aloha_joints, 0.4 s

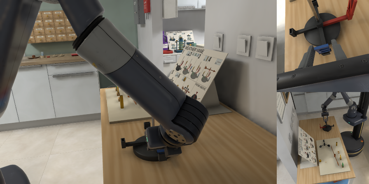R joints 31 44 92 54 65 -131, 506 -72 74, 29 68 -67, 92 -39 0, 45. Torso joints 508. Base. Camera 173 -491 399, 51 81 -30, 84 -55 -5
[0.533, 0.761, 1.613, 0.940, 1.138, -2.283, 0.40, 0.508, 0.000, 0.000, 0.000]

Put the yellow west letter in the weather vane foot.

[0.556, 0.631, 1.650, 0.886, 1.221, -2.237, 0.23, 0.508, 0.000, 0.000, 0.000]
